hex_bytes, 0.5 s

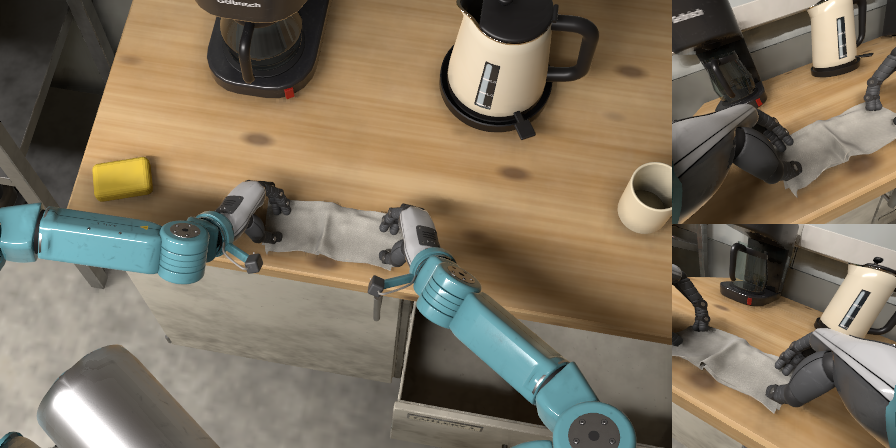R 45 1426 565, -40 90 18, 17 -12 98, 27, tips 17 26 125, 24 68 125, 7 68 125. L -125 1426 599, 44 90 4, -15 12 -98, 26, tips 16 -26 125, 24 -67 126, 7 -67 125. Camera 2344, -2 92 38, 100 2 0

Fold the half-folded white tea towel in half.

7FA8007FA800800800B1E7E97F47EE8008008008008008007EB7F87F87F080781FB7D7E67FB7FC800800800800800800
